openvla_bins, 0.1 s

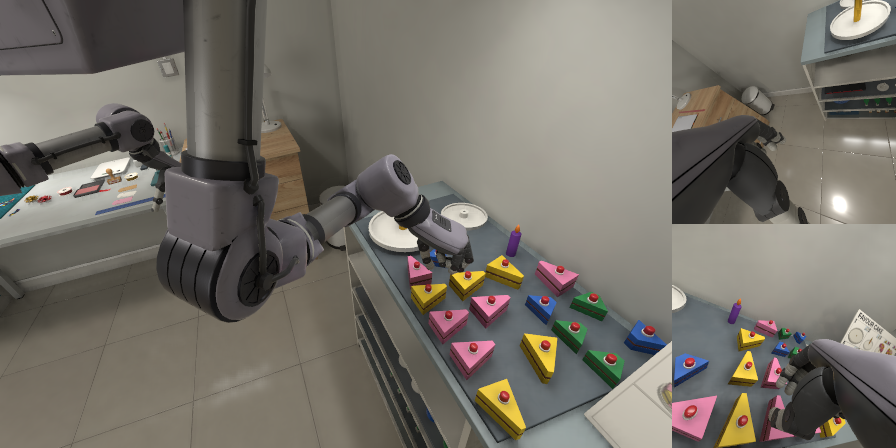R 210 80 636, 11 80 58, 98 2 -22, 25, tips 15 26 124, 22 67 125, 5 66 125, -11 40 66, -27 38 59. L -409 -55 826, -9 94 34, -52 25 -82, 96, tips 15 12 123, 26 -105 124, 5 -106 125, -16 -106 122, -40 -102 103. Base. Camera 604, -11 -81 -58

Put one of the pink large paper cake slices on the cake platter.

132 142 118 129 133 132 52 128 129 128 128 126 128 128 127 128 128 128 128 128 128 128 128 128 128 128 128 128 255 128 128 128 128 128 128 128 128 128 128 128 128 128 128 128 128 128 128
